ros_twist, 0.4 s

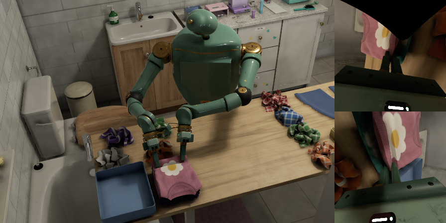R 710 -185 66, 61 28 -74, 67 31 67, 8. L 659 -73 68, 71 -1 -70, -67 -31 -67, 6. Base. Camera 1785 117 1243, -77 -17 -62, -16 99 -7

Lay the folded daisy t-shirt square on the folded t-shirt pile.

right_twist: {linear: {x: -0.004, y: -0.001, z: -0.006}, angular: {x: 0.00, y: -0.01, z: 0.00}}
right_gripper: {position: 0.007}
left_twist: {linear: {x: -0.004, y: -0.001, z: -0.005}, angular: {x: 0.01, y: -0.02, z: 0.00}}
left_gripper: {position: 0.000}
cmd_vel: {linear: {x: 0.000, y: 0.000}, angular: {z: 0.000}}
